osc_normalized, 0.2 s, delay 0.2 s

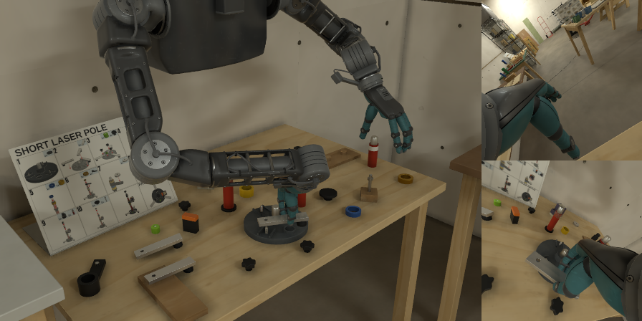R 272 40 102, -1 0 -100, -91 42 0, 22, tips 15 28 124, 21 66 125, 3 64 125, -13 63 121. L 376 264 282, 0 0 -100, -100 0 0, 96, tips 15 12 123, 21 -106 124, 4 -106 125, -13 -107 122. Base. Camera 1102 -769 805, -71 56 -42, 63 78 -2

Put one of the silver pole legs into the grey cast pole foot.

[-0.069, 0.267, -0.033, -0.006, 0.006, -0.059, 0.85, 0.000, 0.000, 0.000, 0.000, 0.000, 0.000, 0.000, 0.000, 0.000, 0.000, 0.000, 0.000, 0.000, 0.000, 0.000, 0.000, 0.000, 0.000, -1.00, 0.000, 0.000, 0.000, 0.000, 0.000, 0.000, 0.000, 0.000, 0.000, 0.000, 0.000, 0.000, 0.000, 0.000, 0.000]
